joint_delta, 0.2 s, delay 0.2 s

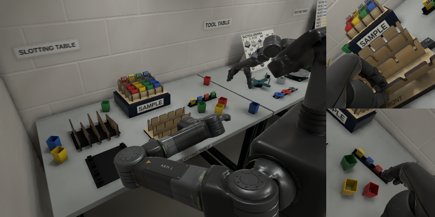R joints 7 112 14 120 95 -61 38, 425 -365 204, 0 0 -100, 100 0 0, 96, tips 15 -12 123, 21 106 124, 4 106 125, -13 107 122, -28 104 102. L joints 80 20 -85 125 23 -99 88, 440 -23 47, 28 -6 -96, -95 14 -29, 0, tips 15 -39 124, 22 -54 126, 7 -54 125, -10 -43 56, -22 -42 51. Torso joints 228. Base. Camera -41 518 634, 65 -55 -53, -65 -76 -1

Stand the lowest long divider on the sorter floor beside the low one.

R499500500500499501500500 L508491555416647529440500t502478491i498513495m498511494r500500500l500500500 B500500500
